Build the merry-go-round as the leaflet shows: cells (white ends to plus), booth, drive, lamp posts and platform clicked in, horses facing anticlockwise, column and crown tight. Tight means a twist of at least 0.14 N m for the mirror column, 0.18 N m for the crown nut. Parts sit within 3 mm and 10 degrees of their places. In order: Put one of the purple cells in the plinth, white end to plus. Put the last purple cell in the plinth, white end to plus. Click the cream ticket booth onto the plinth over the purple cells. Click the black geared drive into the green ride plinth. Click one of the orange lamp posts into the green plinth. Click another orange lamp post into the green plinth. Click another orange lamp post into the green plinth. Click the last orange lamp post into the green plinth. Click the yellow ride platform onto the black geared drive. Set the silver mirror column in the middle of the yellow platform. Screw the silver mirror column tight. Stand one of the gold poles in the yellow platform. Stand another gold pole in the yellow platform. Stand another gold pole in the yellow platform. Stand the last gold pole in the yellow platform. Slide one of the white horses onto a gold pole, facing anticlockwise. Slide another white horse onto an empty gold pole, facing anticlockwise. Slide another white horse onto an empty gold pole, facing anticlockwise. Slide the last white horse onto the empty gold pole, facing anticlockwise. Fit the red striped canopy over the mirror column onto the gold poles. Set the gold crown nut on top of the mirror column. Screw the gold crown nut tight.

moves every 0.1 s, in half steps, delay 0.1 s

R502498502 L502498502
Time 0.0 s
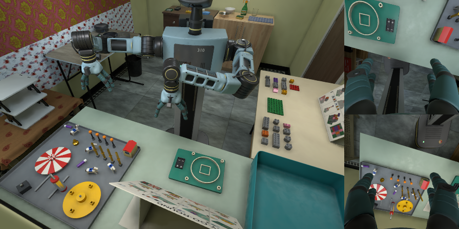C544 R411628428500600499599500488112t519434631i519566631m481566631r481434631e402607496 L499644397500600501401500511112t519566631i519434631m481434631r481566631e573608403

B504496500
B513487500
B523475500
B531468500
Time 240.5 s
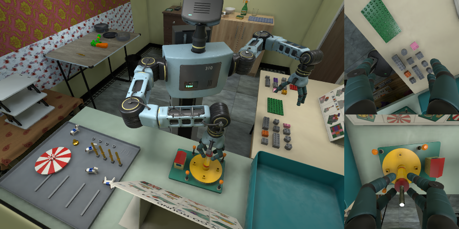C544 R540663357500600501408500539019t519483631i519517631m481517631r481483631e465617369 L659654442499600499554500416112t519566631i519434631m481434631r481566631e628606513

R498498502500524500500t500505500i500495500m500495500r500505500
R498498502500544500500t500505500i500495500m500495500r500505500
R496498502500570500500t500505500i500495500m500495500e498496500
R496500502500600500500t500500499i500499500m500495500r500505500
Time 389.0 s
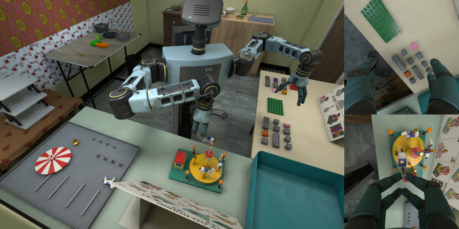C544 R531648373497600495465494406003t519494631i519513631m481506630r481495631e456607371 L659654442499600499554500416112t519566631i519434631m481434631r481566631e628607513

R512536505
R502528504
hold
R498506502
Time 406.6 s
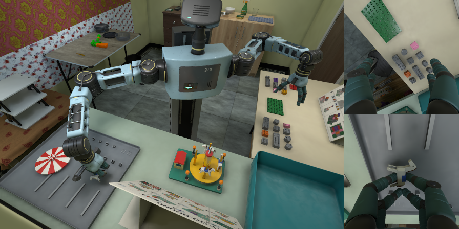C544 R422687350510598515411502546011t519486630i519514631m481507630r481496630e407617416 L658654442499600499554500416112t519566631i519434631m481434631r481566631e628608513

R493518513510554499500
R497526508506532500500
R498532506
R500526504t500505498i500491497m500491496r500508496
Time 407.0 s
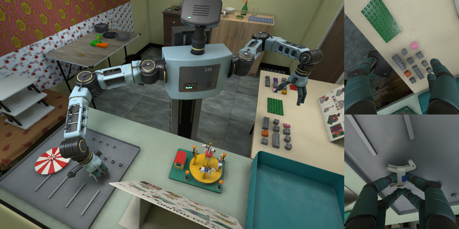C544 R421690352515597516429499570011t519486630i519514631m481507630r481496630e407617417 L658654442499600499554500416112t519566631i519434631m481434631r481566631e628608513

Rt500503499i500495498m500495498r500505498
hold
hold
hold
hold
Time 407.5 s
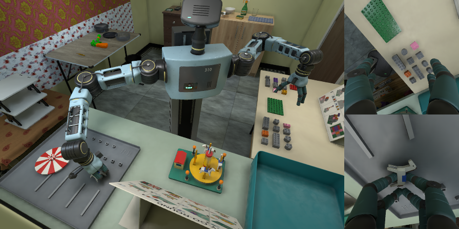C544 R421693352515597516429499571012t519486630i519514631m481507630r481495631e407618417 L658654442499600499554500416112t519566631i519434631m481434631r481566631e628608513

R500500500
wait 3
R500502502
R502506502502502500500
R502510500
R502514500
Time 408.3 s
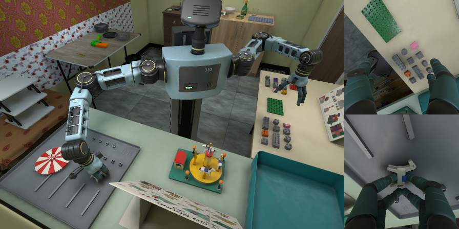C544 R421694352515597517430499571012t519486630i519514631m481507630r481495631e407618416 L658654442499600499554500416112t519566631i519434631m481434631r481566631e628608513

R500514500
R500516502
R500512502
R500498502i500494498r500506497
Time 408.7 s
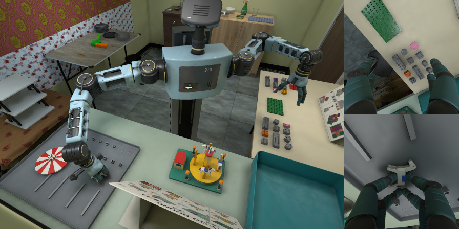C544 R421696352516597517430499571012t519486630i519514631m481507630r481495631e407619415 L658654442499600499554500416112t519566631i519434631m481434631r481566631e628608513

Rt500504499i500493498m500493497r500507497
hold
hold
hold
